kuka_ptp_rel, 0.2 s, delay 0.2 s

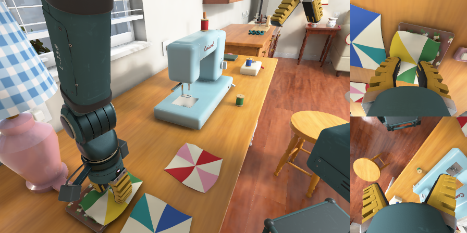R joints -28 30 4 107 -23 56 46, 464 21 314, 0 0 -100, 0 100 0, 87. L joints 66 36 5 108 -35 20 -76, 284 586 36, 2 2 -100, 69 72 3, 34. Torso joints 116. Camera -21 513 402, 81 -21 -54, -28 -96 -4

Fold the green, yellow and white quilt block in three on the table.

R: PTP_REL {A1 -0.01, A2 0.05, A3 0.00, A4 -0.06, A5 0.00, A6 0.02, A7 0.01}
L: PTP_REL {A1 -0.15, A2 0.60, A3 -0.28, A4 -0.26, A5 -0.16, A6 -0.36, A7 0.16}
L: GRIP(33.0)
